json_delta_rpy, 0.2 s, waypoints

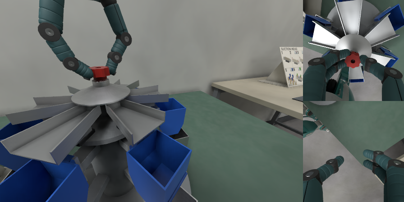R 298 -406 388, 0 0 -100, 79 -61 0, 38, tips 0 -28 146, 12 27 147, -12 27 147. L 391 -2 289, -2 2 -100, 37 -93 -2, 19, tips 0 19 145, 12 -15 146, -12 -19 146. Base. Head -18 26. Camera 196 -28 315, 86 -28 -44, -31 -95 0

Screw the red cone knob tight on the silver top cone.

{"right": {"position": {"x": -0.6, "y": -0.1, "z": 0.0}, "thumb": {"thumb_x": 0.0, "thumb_y": 0.6, "thumb_z": -0.1}, "index": {"index_x": 0.0, "index_y": -0.4, "index_z": -0.1}, "middle": {"middle_x": 0.0, "middle_y": 0.0, "middle_z": 0.1}}, "left": {"position": {"x": -2.7, "y": -2.2, "z": 0.0}, "rotation": {"roll": 0.5, "pitch": 0.1, "yaw": -52.4}, "grip": 0.04, "thumb": {"thumb_x": 0.0, "thumb_y": -31.6, "thumb_z": -16.9}, "index": {"index_x": 0.0, "index_y": 22.3, "index_z": -10.8}, "middle": {"middle_x": 0.0, "middle_y": 25.9, "middle_z": -11.9}}, "base": {"forward": 0.0, "left": 0.2, "turn_left": 0.0}}
